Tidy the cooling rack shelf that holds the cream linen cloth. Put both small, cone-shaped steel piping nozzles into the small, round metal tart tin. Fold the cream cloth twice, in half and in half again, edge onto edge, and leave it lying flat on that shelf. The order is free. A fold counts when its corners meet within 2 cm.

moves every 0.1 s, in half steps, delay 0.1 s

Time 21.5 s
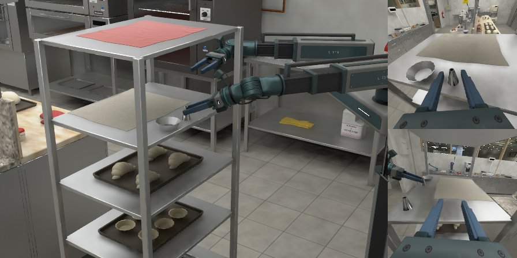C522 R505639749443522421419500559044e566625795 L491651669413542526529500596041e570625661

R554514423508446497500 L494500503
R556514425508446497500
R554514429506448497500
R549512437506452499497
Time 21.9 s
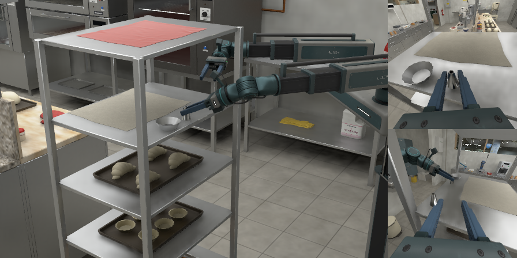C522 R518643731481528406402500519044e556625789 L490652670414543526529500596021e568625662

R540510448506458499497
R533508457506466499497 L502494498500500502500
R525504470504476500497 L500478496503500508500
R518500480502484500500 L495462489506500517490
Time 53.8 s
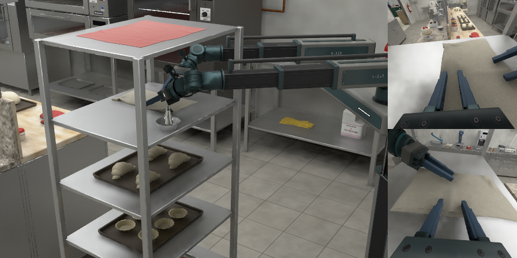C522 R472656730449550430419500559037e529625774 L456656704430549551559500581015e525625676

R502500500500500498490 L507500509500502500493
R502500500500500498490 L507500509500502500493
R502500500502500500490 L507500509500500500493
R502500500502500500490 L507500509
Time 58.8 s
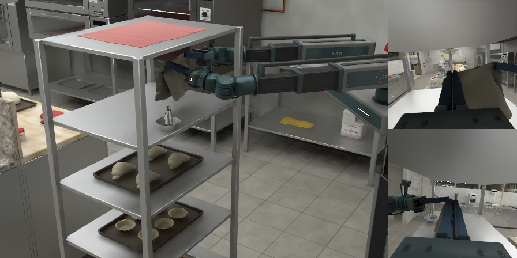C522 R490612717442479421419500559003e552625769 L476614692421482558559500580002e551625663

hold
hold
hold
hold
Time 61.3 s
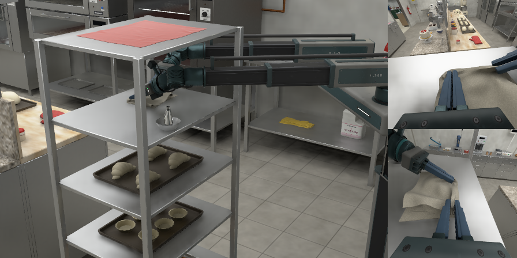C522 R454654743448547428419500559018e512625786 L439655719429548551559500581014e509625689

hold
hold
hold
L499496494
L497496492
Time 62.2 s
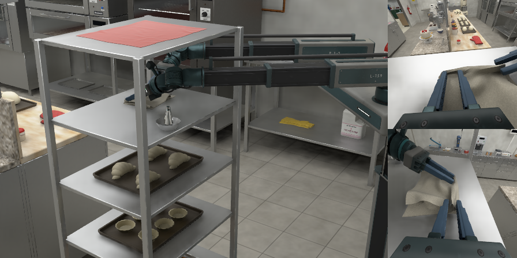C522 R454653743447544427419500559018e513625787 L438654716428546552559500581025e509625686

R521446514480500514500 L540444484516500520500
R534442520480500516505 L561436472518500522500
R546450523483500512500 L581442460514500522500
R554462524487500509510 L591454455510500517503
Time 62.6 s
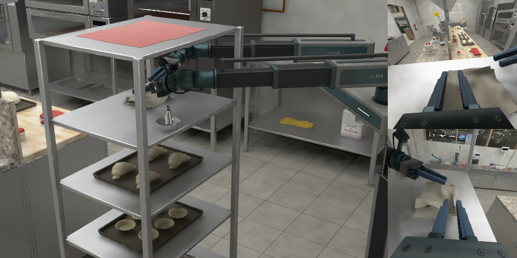C522 R460643747444528422419500559018e521625793 L450643711422529556559500581026e524625680

R558474520491500507500 L595464454509500511500
R560480518493500505515 L596470452509500509504
R562482519496500504500 L598476452505500509500
R565486517496500504506 L598480452503502506503
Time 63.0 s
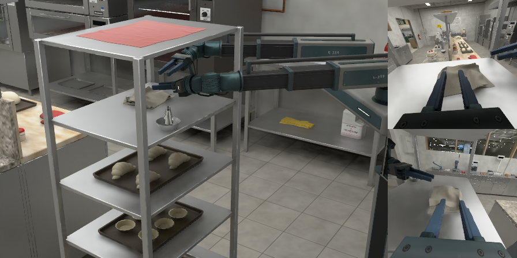C522 R473639751443522421419500559033e534625797 L470637701420520557558500581030e545625671

R565488517 L598484452504502504500
R565492515498500502506 L598486450504500502500
R565492515 L595490454502500502500
R561494512498500502503 L591490455502500502500
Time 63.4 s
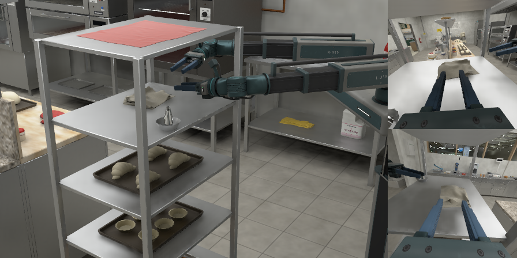C522 R486637755442520421419500559045e548625800 L491635690420516558559500581031e565625662

R553496512 L578494462
R543496509 L564496468500500500503
R532498505 L547496477
R524498504500498500500 L534496485
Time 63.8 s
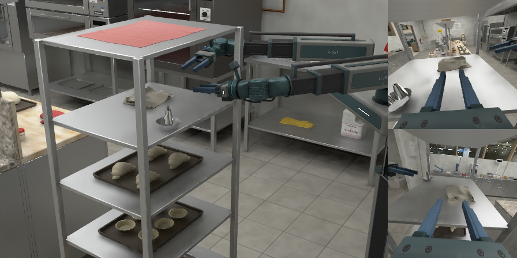C522 R496637757442519421419500559048e557625801 L505635683420515558559500581031e579625657

L517498492
R506498501500500500503
hold
L504496500
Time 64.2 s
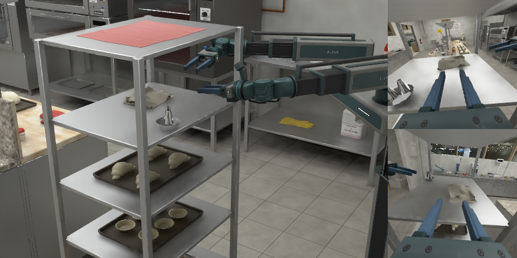C522 R497637757442520421419500559048e558625802 L507635682420516558559500581034e580625656

R504496500
R504496500500500500503
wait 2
R502496500
L502496504500500500496
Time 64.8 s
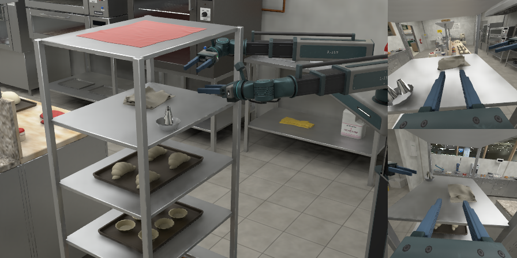C522 R497637757442520421419500559051e558625802 L507635682420516558559500581034e581625656

L496498520498500500500
L490502541496500500488
L479508566494500499500
L469512587492502497494
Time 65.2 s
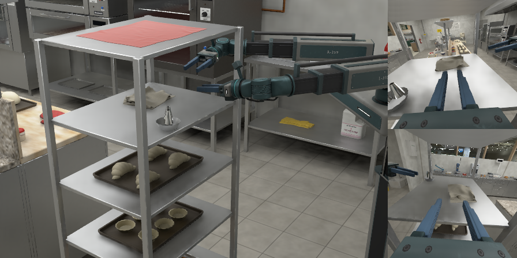C522 R497637757442520421419500559051e558625802 L504636691420517558559502581022e578625663

L462516597490502497500
L460520598488502495500
L458522598489500493500
L454524598491500491500
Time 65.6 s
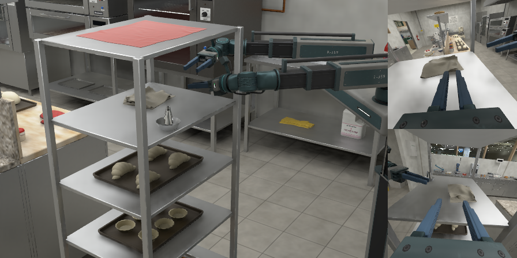C522 R497637757442520421419500559051e558625802 L494640712422525557560505580016e568625681

L450526591491500489500
L449528583491500489497
L455526568491500489500
L462524552493500489500
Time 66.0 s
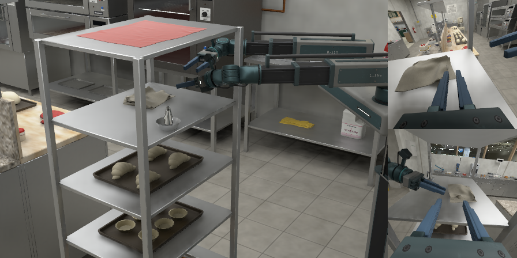C522 R497637757442520421419500559051e558625802 L483647730424535555560506580016e556625697

L474518536495500491500
L483510524496500496500
L493504511498500498500
hold
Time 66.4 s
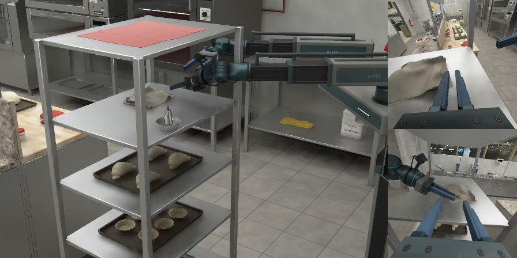C522 R497637757442520421419500559051e558625802 L478650736426540554560505579013e550625702

hold
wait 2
L494506497496500496500
L486518497493500493500
L484518496493500491500
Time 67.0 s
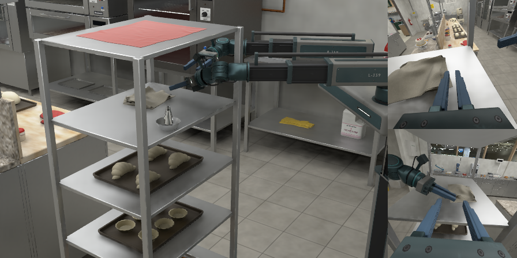C522 R497637757442519421419500559051e558625802 L477651735427543553561505579013e547625703

L488514497495500493500
L491508491496500496500
L491502489
L493500489
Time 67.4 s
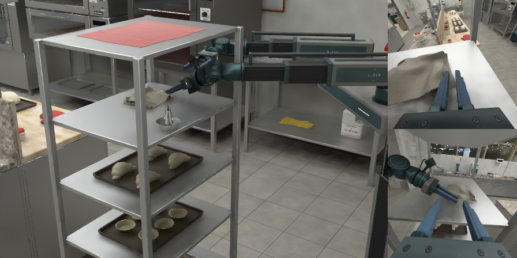C522 R497637757442520421419500559051e558625802 L474655734429548552561505579013e544625702

L499500492498500498500
L500502496
L502502498498500498500
hold
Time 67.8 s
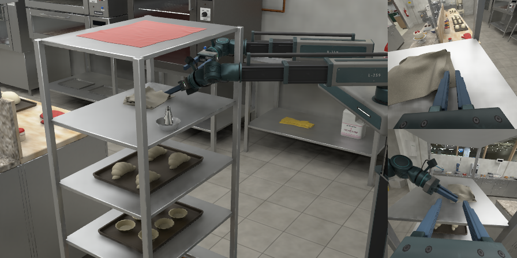C522 R497637757442520421419500559051e558625802 L473656733429549551561505579013e542625701

hold
L502500500
hold
L502500500500500500494
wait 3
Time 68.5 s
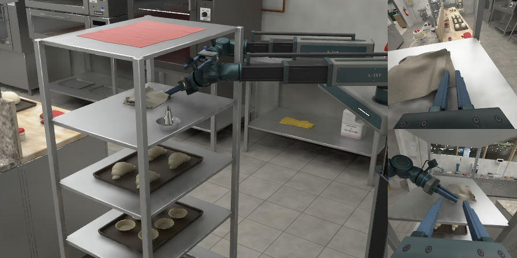C522 R497637757442520421419500559051e558625802 L473656733430549551561505579008e542625702

hold
L502498498500500500504
L502498500500500500497
hold
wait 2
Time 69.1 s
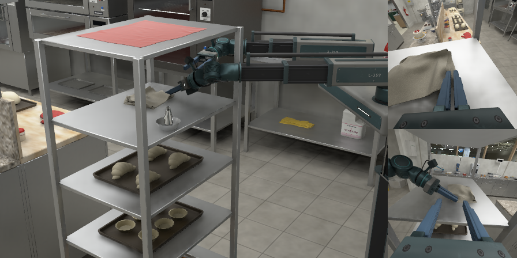C522 R497637757442520421419500559051e558625802 L473656733430549551561505579008e542625702

L502500500500500500497
L502500500500500500506
hold
hold
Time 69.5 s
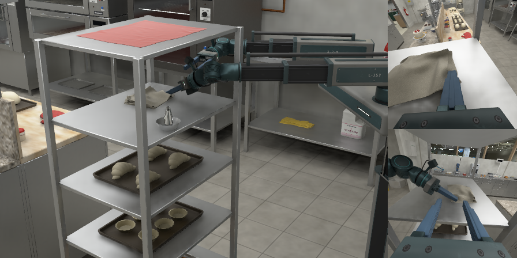C522 R497637757442519421419500559051e558625802 L473656733429549551561505579000e542625702

hold
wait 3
L504494500500502502500
L504490500499502506509
L504490500495504508500
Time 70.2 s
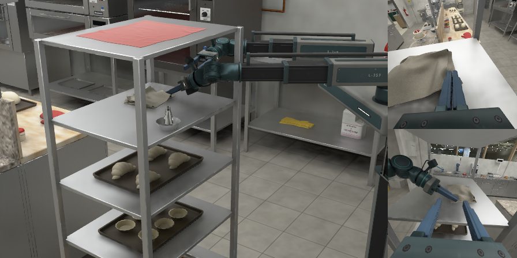C522 R497637757442520421419500559051e558625802 L473655733429549552561506579002e543625701

L508494503491506507500
L506496503493504505500
L504496502
hold
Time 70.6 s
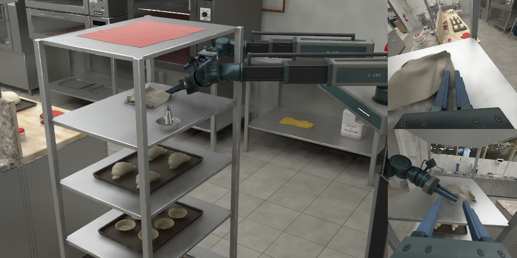C522 R497637757442519421419500559051e558625802 L473655734429548551563512577010e543625702

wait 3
L502498498
L502502498498502498500
L502504498
L502502500498500498500
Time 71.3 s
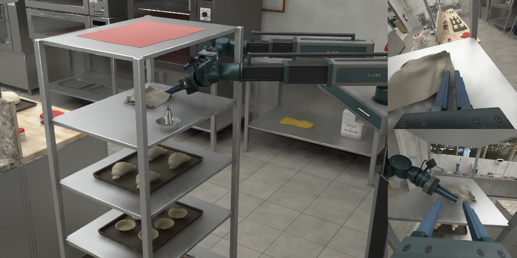C522 R497637757442520421419500559051e558625802 L473656734430549551564512576010e543625702

hold
hold
hold
L502500500500498498500
L502502500502498496500
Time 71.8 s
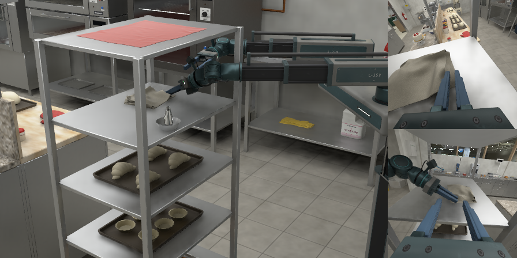C522 R497637757442520421419500559051e558625802 L473656734429549551563511577010e543625702

L502502500502498496500
L502500500500500498496
hold
hold
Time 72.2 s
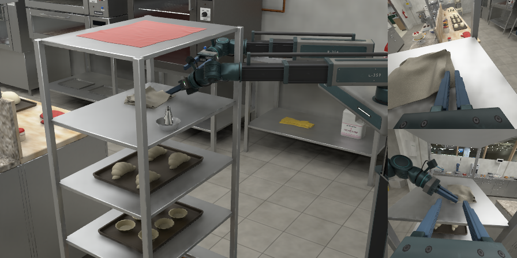C522 R497637757442520421419500559051e558625802 L473656734430549551563509577010e543625702

hold
L502500500498500500504
hold
hold
L502500498500500498500
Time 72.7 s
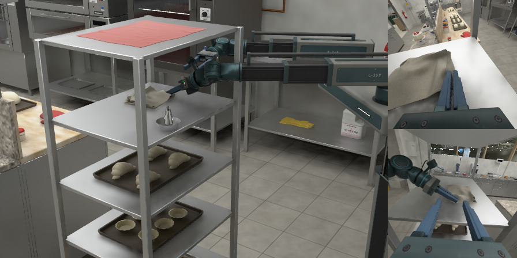C522 R497637757442520421419500559051e558625802 L473656734430549551563510577003e543625702

hold
hold
hold
L502500500494502501500
L502500500491506505495
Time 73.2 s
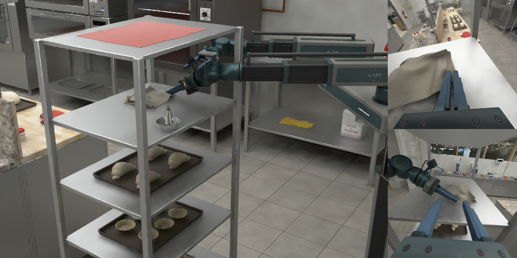C522 R497637757442519421419500559051e558625802 L473656734430549551563509577004e543625702

hold
L502500498496502502500
hold
hold
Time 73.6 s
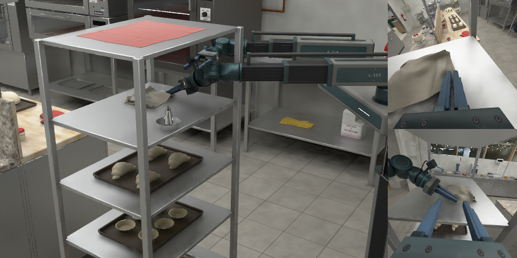C522 R497637757442519421419500559051e558625802 L473656734430549551564514575000e543625702

L502500500
L502498500500500498500
L506488503506498501500
L513476507514496503500
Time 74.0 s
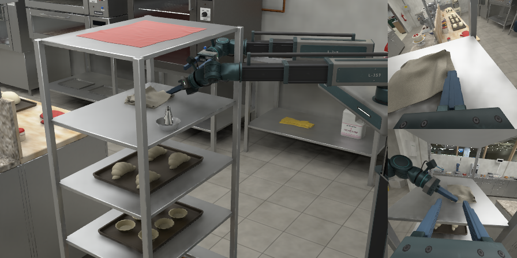C522 R497637757442520421419500559051e558625802 L473655734429548552564513576000e543625702

L535462512521492506500
L555452510527492507510
L562456486523494506509
L556466462517496508512
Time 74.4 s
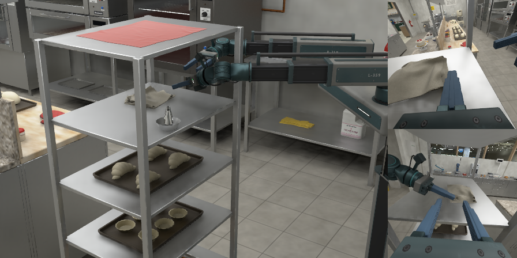C522 R497637757442519421419500559051e558625802 L483647734425536555560502580000e555625701

L543476454510498505500
L533484457506500505514
L521488468504500502500
L516492478
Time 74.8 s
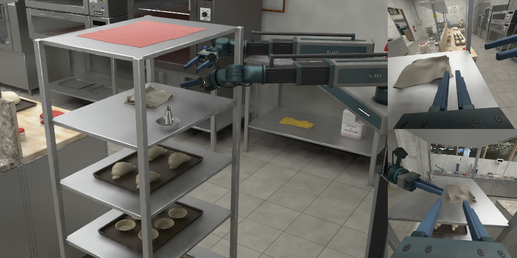C522 R497637757442520421419500559051e558625802 L490644726423531556559500581014e564625693

L509496489
hold
hold
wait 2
L491500511496500502500
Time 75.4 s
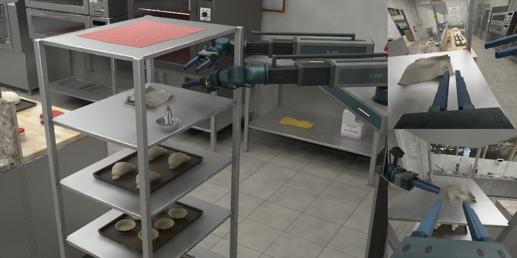C522 R497637757442520421419500559051e558625802 L491644725423531556559500581014e564625692

L477504526492502501497
L462514540486504499500
L453524545482504496500
L454530537483504494500
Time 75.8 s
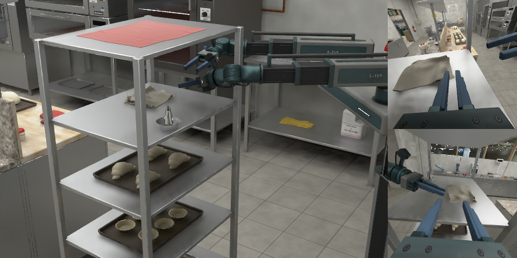C522 R497637757442520421419500559051e558625802 L483648732424536555561507579011e556625699

L461530526483504492500
L472526515487504493500
L483520506491502493500
L490510497494500495500
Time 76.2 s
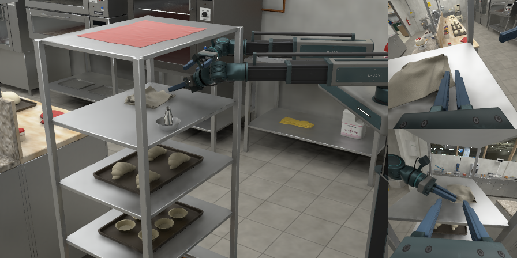C522 R497637757442520421419500559051e558625802 L476653736428545553563511577011e546625703

L491504489496500498500
L493502487
L497502492498500498500
L500504496498500498500
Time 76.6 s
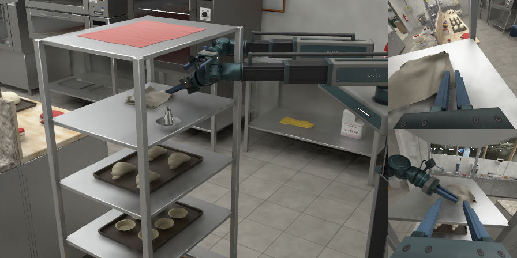C522 R497637757442520421419500559051e558625802 L474655734429548551563512577011e544625702

L502504498498500496500
L504502500498500498500
hold
L502502500498500500496
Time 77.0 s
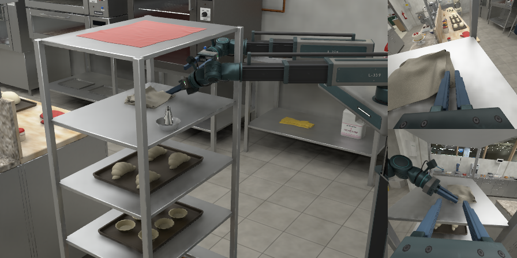C522 R497637757442519421419500559051e558624802 L474656734430549551563511577011e543624702

hold
hold
hold
L502500498500500498504
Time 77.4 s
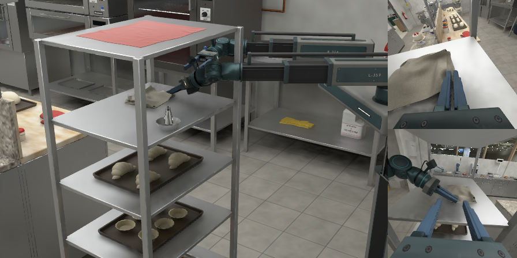C522 R497637757442519421419500559051e558625802 L474656734429549551563511577004e543625703

hold
L502500500496502502500
L502500500491506505500
L502500500491506505495
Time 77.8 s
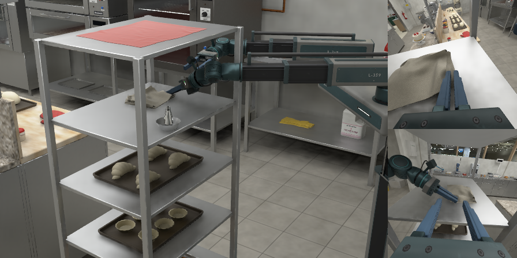C522 R497637757442520421419500559051e558625802 L474656734429549551564513576006e543625702

hold
hold
hold
hold
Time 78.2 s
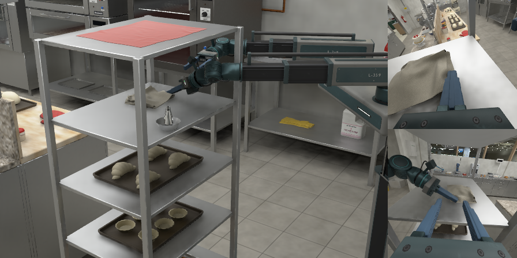C522 R497637757442519421419500559051e558625802 L474656734430549551565516574000e543625703

hold
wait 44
L506492501504500500500
L512480503512496503500
L526462499521492506500
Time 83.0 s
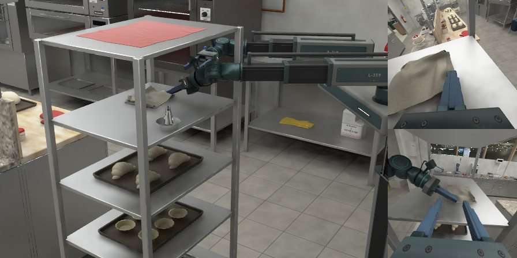C522 R497637757442520421419500559051e558625802 L474655734429548552565515575000e545625702

L547448489531490507500
L553446459531492507500
L544456426523494508500
L526470406513498507500
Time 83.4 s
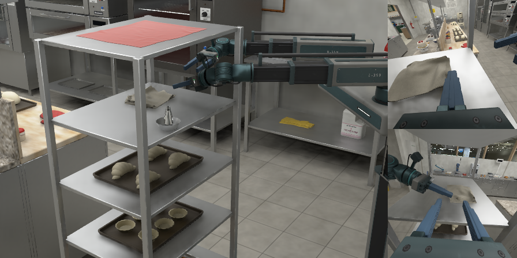C522 R497637757442519421419500559051e558625802 L483646729424533555559502581000e557625693

L512482403508500505500
L497490413
L485494430
L479496450
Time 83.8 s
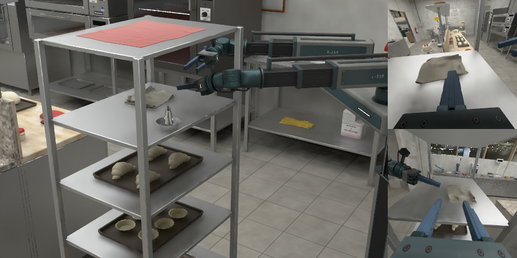C522 R497637757442520421419500559051e558625802 L484643709423529556559500581000e557625678

L481498466
L488498481
L497496492
hold
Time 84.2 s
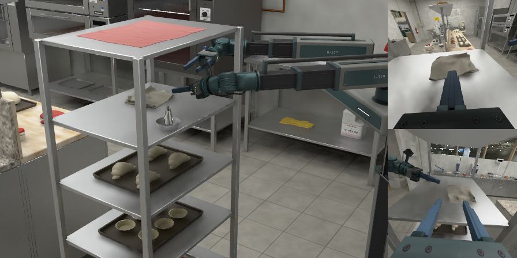C522 R497637757442520421419500559051e558625802 L480643703423529556559500581000e554625673

hold
hold
hold
R484498498500500500460 L495498514500500500536
R462502494502500498460 L485500527500500498500
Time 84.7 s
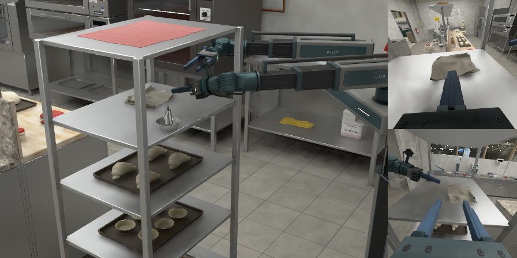C522 R496637757442520421419500559051e557625802 L480643704423529556559500581000e553625674

R439506490504500498460 L474504541
R421510486504500496500 L467508551498500496500
R407512482507500495460 L466516553495500491500
R404514480509500495500 L469522549493498489500
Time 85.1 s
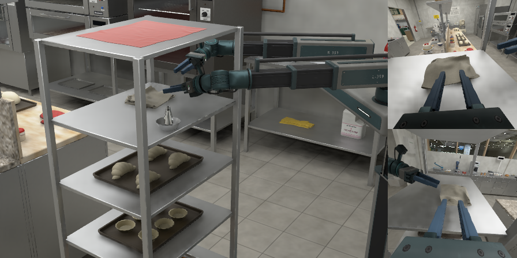C522 R479640754443524421419501559012e540625799 L473646714424533556559499581036e546625683

R408516474509500495500 L476532538489498487500
R419518469509500495500 L483538524488500485500
R435514465507500495500 L493534511490500485500
R451512467506502497500 L500526504491500487500
